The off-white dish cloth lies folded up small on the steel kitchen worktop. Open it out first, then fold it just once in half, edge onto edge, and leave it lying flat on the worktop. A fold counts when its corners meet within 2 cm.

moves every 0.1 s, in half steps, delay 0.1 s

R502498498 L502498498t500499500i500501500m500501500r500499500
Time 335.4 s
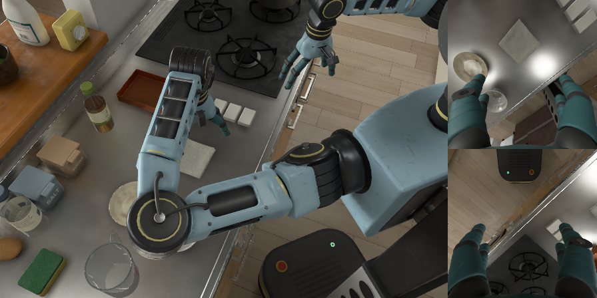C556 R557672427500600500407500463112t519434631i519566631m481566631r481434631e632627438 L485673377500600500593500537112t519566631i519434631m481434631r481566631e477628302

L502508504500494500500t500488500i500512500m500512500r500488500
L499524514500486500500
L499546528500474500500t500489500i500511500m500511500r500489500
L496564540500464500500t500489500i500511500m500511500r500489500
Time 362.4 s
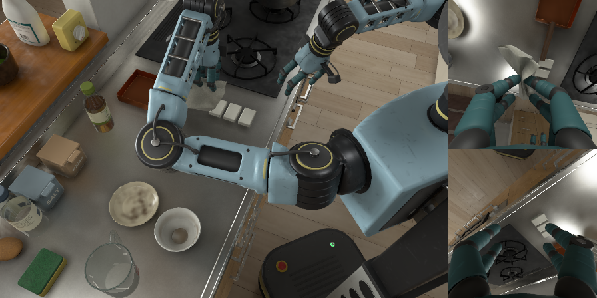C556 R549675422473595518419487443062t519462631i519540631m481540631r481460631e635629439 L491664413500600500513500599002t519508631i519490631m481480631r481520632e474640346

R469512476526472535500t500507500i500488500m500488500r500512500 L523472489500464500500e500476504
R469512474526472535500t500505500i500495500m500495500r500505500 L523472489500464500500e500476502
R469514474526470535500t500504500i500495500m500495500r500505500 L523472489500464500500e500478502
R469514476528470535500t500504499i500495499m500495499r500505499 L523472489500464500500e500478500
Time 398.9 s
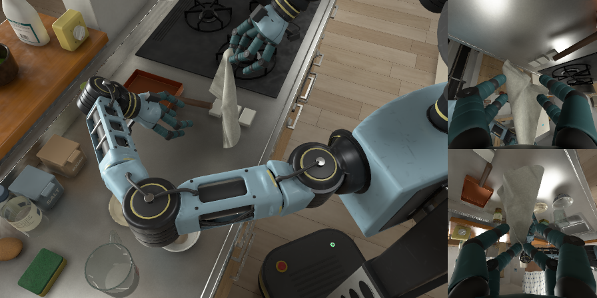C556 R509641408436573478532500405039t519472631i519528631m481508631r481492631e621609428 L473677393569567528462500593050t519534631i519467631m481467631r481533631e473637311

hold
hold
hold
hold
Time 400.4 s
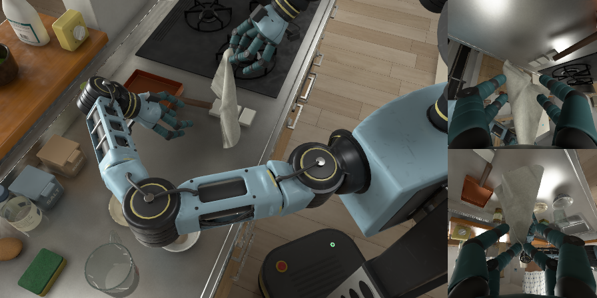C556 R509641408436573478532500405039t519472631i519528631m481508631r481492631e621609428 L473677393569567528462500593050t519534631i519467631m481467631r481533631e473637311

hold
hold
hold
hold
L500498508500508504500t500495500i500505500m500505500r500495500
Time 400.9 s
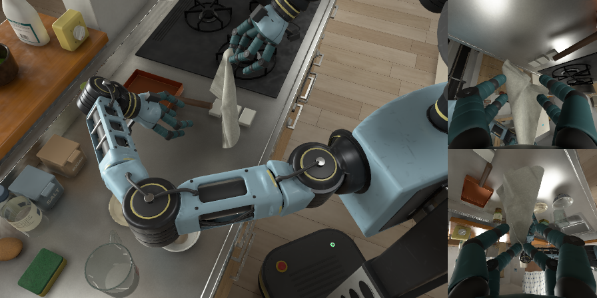C556 R509641408436573478532500405039t519472631i519528631m481508631r481492631e621609428 L473677393569567528462500593050t519534631i519467631m481467631r481533631e473637311

L497498520500516508500
L494496536499526514500t500495500i500505500m500505500r500495500
L492496546499534518500t500496500i500505500m500505500r500495500
L491496552497538522500t500496500i500505500m500505500r500495500
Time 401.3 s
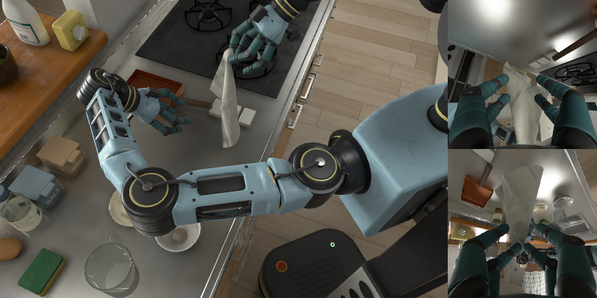C556 R509641407436573478532500405039t519472631i519528631m481508631r481492631e621609428 L472677397568571520473499596039t519528631i519472631m481472631r481528631e472636319

L489496554497540524500t500499500i500502499m500503499r500498499
L489496556497542524500t500495499i500508498m500509498r500491498
L491494556499542524500t500498500i500503499m500504499r500496499
L493494556499542524500t500494499i500510498m500510498r500490498
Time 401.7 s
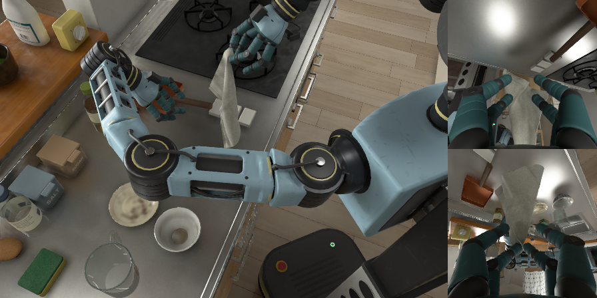C556 R509641408436573478532500405039t519472631i519528631m481508631r481492631e621609428 L469677405562579504495498600029t519524630i519478630m481479630r481521630e472633335

L497494556499542524500t500500501i500498501m500497501r500503501
L507496554501542524500t500501501
L517496553503544522500e528480579
L528496551507544520500i500497501
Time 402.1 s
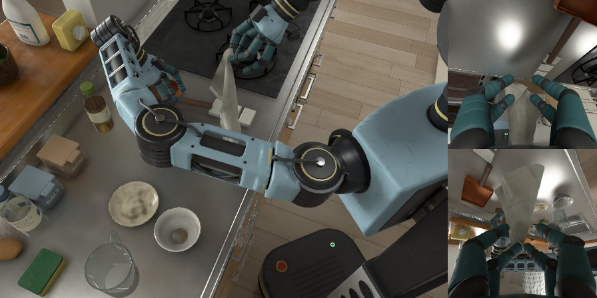C556 R509641408436573478532500405039t519472631i519528631m481508631r481492631e621609428 L469677413552585492518499598029t519523631i519478630m481477631r481523631e475631349

L532496550507544520500
L536496550509544518500
L536496550509544518500
L538496550509544518500
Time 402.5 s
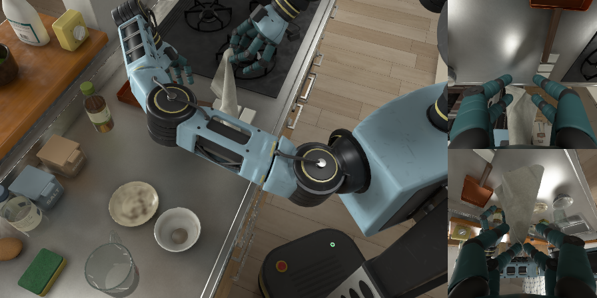C556 R509641408436573478532500405039t519472631i519528631m481508631r481492631e621609428 L473677421540590484541498591031t519524631i519476631m481477631r481524631e479629358

L538498548509544518500
L542498544507544516500
L546500534507542516500
L553504513505538512500
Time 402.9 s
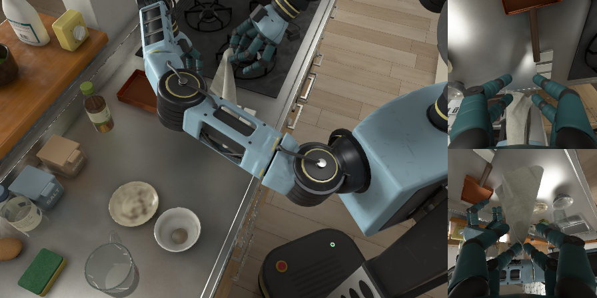C556 R509641408436573478532500405039t519472631i519528631m481508631r481492631e621609428 L478677428527594480561499579031t519524631i519476631m481476631r481524631e483627365

L559508489504532506500
L553512473502522502500
L544510466
L536508466
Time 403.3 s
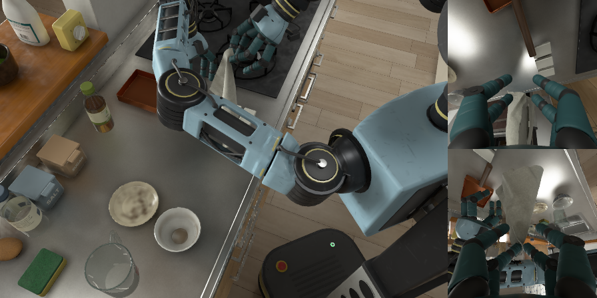C556 R509641407436573478532500405039t519472631i519528631m481508631r481492631e621609428 L486678426521595478572500570031t519524631i519476631m481476631r481524631e481627362

L530502469
L523500475
L519498481
L513498487
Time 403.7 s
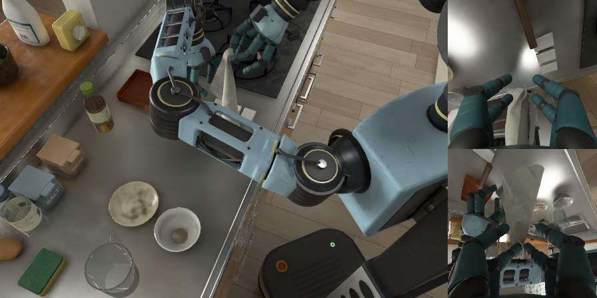C556 R509641408436573478532500405039t519472631i519528631m481508631r481492631e621609428 L490679422521595478572500569031t519524631i519476631m481476631r481524631e479627358

hold
hold
hold
hold
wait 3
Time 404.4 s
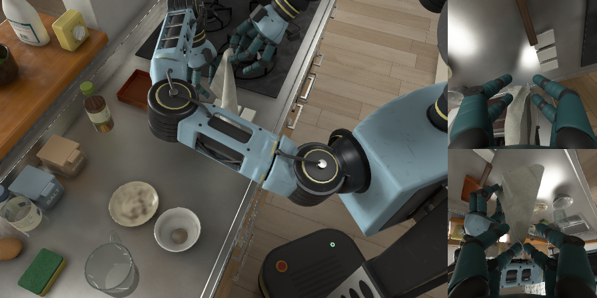C556 R509641408436573478532500405039t519472631i519528631m481508631r481492631e621609428 L490679421522595478572500569031t519524631i519476631m481477631r481524631e478627357

hold
Lm500504501r500497501
Lm500503501
Lm500503501r500497501
Lm500504500r500496501
Lm500505500r500496500
Lm500505500r500495500
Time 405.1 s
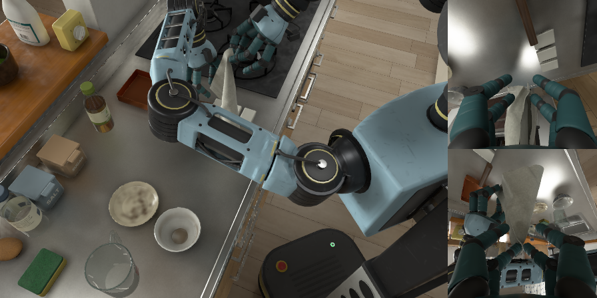C556 R509641408436573478532500405039t519472631i519528631m481508631r481492631e621609428 L490679421522595478572500569031t519524631i519476631m481481632r481520632e478627357

Lm500505500r500495500
Lm500505499r500495499
Lm500506499r500494499
Lm500506499r500494499
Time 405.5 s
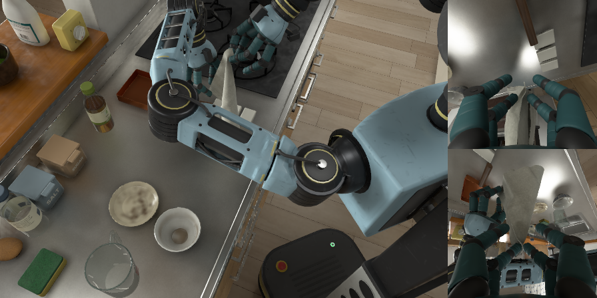C556 R509641408436573478532500405039t519472631i519528631m481508631r481492631e621609428 L490679421522595478572500569031t519524631i519476631m481486632r481514632e478627357

Lm500505499r500495499
Lm500504499r500495499
Lm500503499
hold
